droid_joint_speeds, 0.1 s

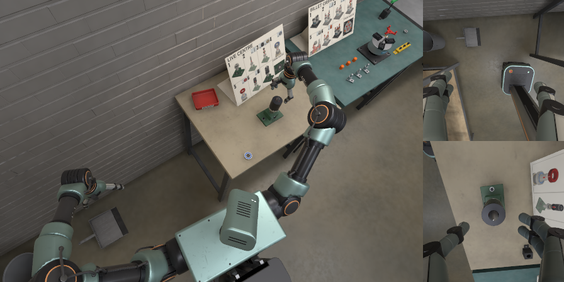R joints -33 136 67 -37 74 162, 518 -565 222, 0 0 -100, 100 3 0, 79, tips 0 -48 146, 12 48 147, -12 48 147. L joints -6 142 118 -44 63 -71, 411 362 229, 0 0 -100, 0 -100 0, 126, tips 0 75 145, 12 -74 147, -12 -74 147. Torso joints 672. Base. Camera 40 107 1248, 35 -22 -91, -45 -89 4

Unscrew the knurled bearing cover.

[-0.28, -0.12, 0.14, -0.05, -0.41, 0.03, 0.43, 0.000, 0.025, 0.000, 0.000, -0.020, 0.000, 0.000, -0.020, 0.000, 0.00, -0.01, 0.00, -0.01, 0.00, 0.00, 0.00, 0.000, 0.000, 0.000, 0.000, 0.000, 0.000, 0.000, 0.000, 0.000, 0.001, 0.000, 0.000, 0.00]
